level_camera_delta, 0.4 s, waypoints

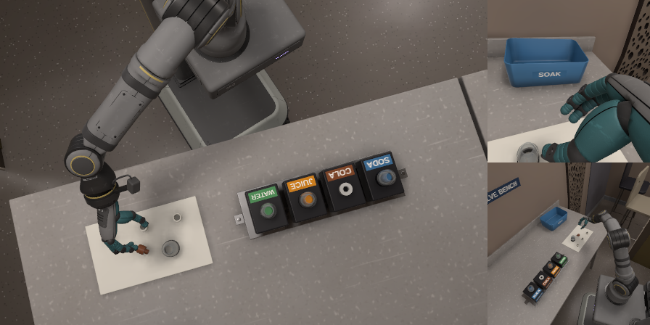R -216 921 -24, 53 82 -23, -44 3 -90, 38, tips 13 14 105, 18 65 106, 3 64 105. Base. Camera 1094, 0 99 14, 100 0 0

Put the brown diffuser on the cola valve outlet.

R426553485490493485501t500500500i500500500 B500500500
